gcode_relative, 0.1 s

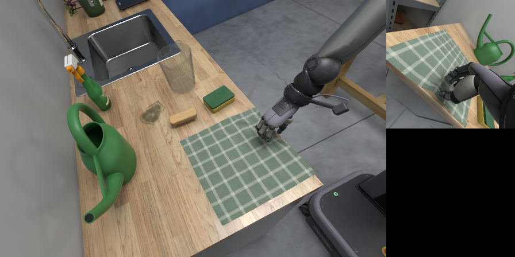R 459 -315 35, 1 0 -100, 100 1 1, 26, tips 11 20 104, 19 58 106, 3 59 106, -11 58 102. Camera 709 -98 543, -9 -57 -82, -90 40 -18

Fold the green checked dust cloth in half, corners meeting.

G91 G1 X-1.1 Y-0.1 Z-3.6 A0.0 B0.0 C0.0 S25.8
